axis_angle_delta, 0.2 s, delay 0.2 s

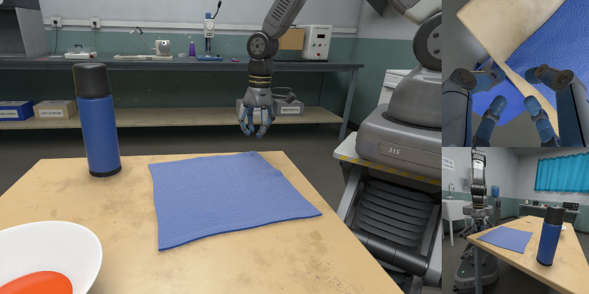R 55 -370 78, 1 -1 -100, 83 -56 1, 33, tips 0 -23 123, 23 0 123, 0 23 123, -23 0 123. Camera 713 -5 337, -74 -55 -39, -60 80 2

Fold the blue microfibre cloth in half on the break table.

position: 0.3 0.1 -2.7; rotation: 0.04 0.17 -0.99 0.2; gripper: 3.3; index: 0.0 0.0 0.0; middle: 0.0 0.1 0.0; ring: 0.0 0.0 0.0
